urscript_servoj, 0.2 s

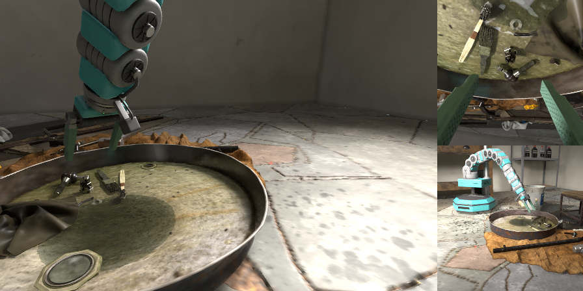R joints -84 25 14 16 55 2 -74, 345 744 149, 16 58 -80, -97 26 0, 80. Torso joints 104. Camera 21 289 307, 87 41 -29, 43 -90 1
servoj([-1.4586, 0.4418, 0.2491, 0.2758, 0.9621, 0.0427, -1.2944])
rq_move(0)
set_torso([0.104])

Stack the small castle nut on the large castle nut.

halt
